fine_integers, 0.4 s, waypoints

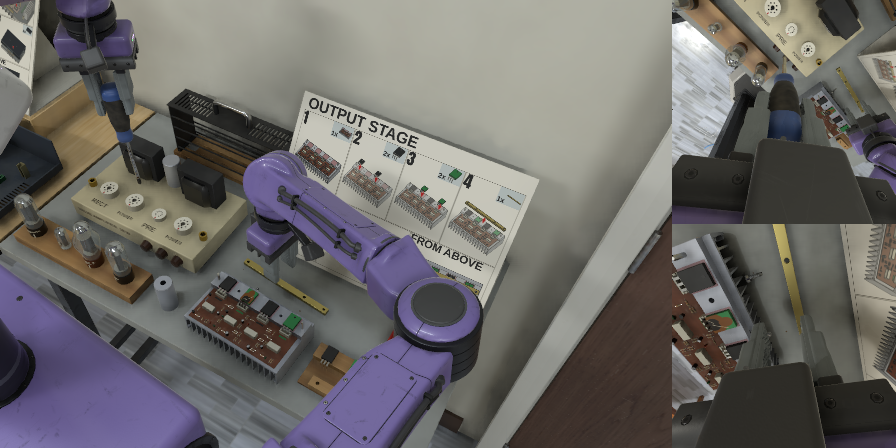R 475 31 886, 0 0 -100, 100 -9 0, 32. L 425 287 1142, 0 0 -100, 65 -76 0, 29. Base. Camera 10 -355 1709, 55 33 -76, 56 -83 4
47496,3067,88638,-23193,-21189,-99,3200,42517,28693,114199,29412,10902,-14,2857,0,0,0

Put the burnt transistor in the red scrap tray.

45135,3891,91138,-28538,-13058,-12,3200,42612,28782,114184,29418,10981,19,0,101,-6,-7
